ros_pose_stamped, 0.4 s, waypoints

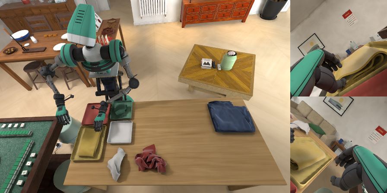R 520 -216 143, 47 17 -86, 82 29 50, 34, tips 15 22 124, 21 72 125, 4 72 125, -12 72 122, -28 74 109. L 553 4 44, 72 -7 -70, -69 6 -72, 30, tips 15 -25 125, 21 -70 126, 4 -69 125, -12 -70 121, -27 -71 110. Base. Camera 1057 504 1108, -61 -7 -79, 0 100 -9
right_pose: {position: {x: 0.5205, y: -0.2163, z: 0.1428}, orientation: {x: 0.556, y: 0.789, z: 0.214, w: 0.148}}
right_gripper: {position: 0.0344}
right_thumb: {thumb_x: 0.0152, thumb_y: 0.0222, thumb_z: 0.1242}
right_index: {index_x: 0.0210, index_y: 0.0716, index_z: 0.1249}
right_middle: {middle_x: 0.0042, middle_y: 0.0715, middle_z: 0.1252}
right_ring: {ring_x: -0.0122, ring_y: 0.0721, ring_z: 0.1219}
right_little: {little_x: -0.0278, little_y: 0.0741, little_z: 0.1093}
left_pose: {position: {x: 0.5534, y: 0.0040, z: 0.0443}, orientation: {x: -0.620, y: 0.681, z: -0.290, w: 0.262}}
left_gripper: {position: 0.0297}
left_thumb: {thumb_x: 0.0152, thumb_y: -0.0249, thumb_z: 0.1245}
left_index: {index_x: 0.0209, index_y: -0.0699, index_z: 0.1256}
left_middle: {middle_x: 0.0037, middle_y: -0.0692, middle_z: 0.1252}
left_ring: {ring_x: -0.0121, ring_y: -0.0697, ring_z: 0.1214}
left_little: {little_x: -0.0272, little_y: -0.0714, little_z: 0.1097}
base: {forward: 0.0000, left: 0.0000, turn_left: 0.000}

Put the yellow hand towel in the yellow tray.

right_pose: {position: {x: 0.5210, y: -0.2162, z: 0.1421}, orientation: {x: 0.556, y: 0.789, z: 0.214, w: 0.148}}
right_gripper: {position: 0.0347}
right_thumb: {thumb_x: 0.0154, thumb_y: 0.0224, thumb_z: 0.1241}
right_middle: {middle_x: 0.0040, middle_y: 0.0721, middle_z: 0.1253}
right_little: {little_x: -0.0273, little_y: 0.0741, little_z: 0.1088}
left_pose: {position: {x: 0.5534, y: 0.0040, z: 0.0483}, orientation: {x: -0.620, y: 0.681, z: -0.289, w: 0.262}}
left_gripper: {position: 0.0303}
left_thumb: {thumb_x: 0.0150, thumb_y: -0.0242, thumb_z: 0.1247}
left_index: {index_x: 0.0210, index_y: -0.0696, index_z: 0.1256}
left_middle: {middle_x: 0.0037, middle_y: -0.0694, middle_z: 0.1252}
left_ring: {ring_x: -0.0121, ring_y: -0.0700, ring_z: 0.1213}
left_little: {little_x: -0.0277, little_y: -0.0713, little_z: 0.1098}
base: {forward: 0.0000, left: -0.0002, turn_left: 0.000}
